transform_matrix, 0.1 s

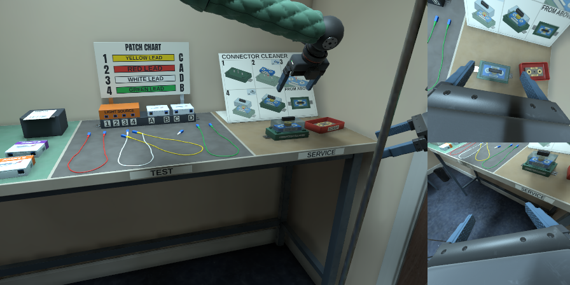R 497 -138 97, 49 71 -51, 84 -53 8, 110. L 809 -25 179, 60 11 -79, 18 -98 0, 100. Base. Camera -96 322 341, 93 -8 -36, -8 -100 1
right matrix: 0.218 0.842 0.494 0.497 0.465 -0.535 0.706 -0.138 0.858 0.076 -0.508 0.097; gripper: 0.110
left matrix: 0.779 0.184 0.599 0.809 0.148 -0.983 0.110 -0.025 0.609 0.003 -0.793 0.179; gripper: 0.100
base: 0.000 0.000 0.000

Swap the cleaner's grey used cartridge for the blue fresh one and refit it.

right matrix: 0.218 0.842 0.494 0.498 0.466 -0.534 0.705 -0.138 0.858 0.076 -0.509 0.097
left matrix: 0.780 0.186 0.598 0.808 0.149 -0.983 0.112 -0.025 0.608 0.002 -0.794 0.183
